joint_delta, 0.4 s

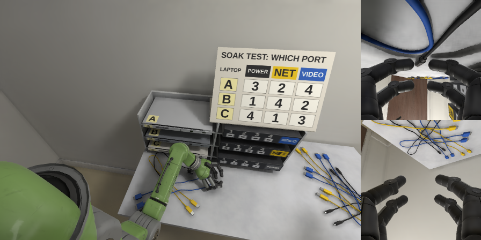R joints 47 8 46 99 72 -136 -52, 499 -519 1110, 70 -26 -66, 34 94 0, 45, tips 18 -30 146, 18 31 146, -18 31 146, -18 -31 147. L joints 2 5 11 87 88 -113 -127, 519 19 820, 13 -77 -62, 98 17 0, 19, tips 18 18 131, 18 -17 130, -18 -17 131, -18 18 130. Torso joints 673. Base. Head 25 41. Camera 109 34 1527, 68 32 -66, 42 -91 0

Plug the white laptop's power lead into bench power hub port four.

R498502498499497501499499t500500500i500500500m500500500r500500500 L498503491490489518480501i500499500m500499500r500500500 B500500500
